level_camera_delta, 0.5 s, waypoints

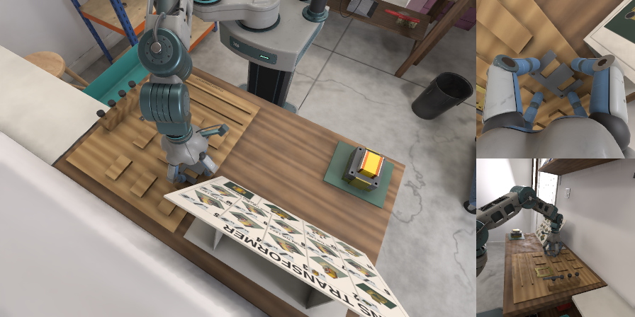R -124 581 256, 0 100 0, -50 0 -87, 83, tips 0 -51 157, 51 0 157, 0 51 157, -51 0 157. Base. Camera 617, 1 91 42, 100 -1 0

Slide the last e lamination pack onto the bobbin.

R500500500500500500474t500512499i484500498m500485499r516500498 B500500500
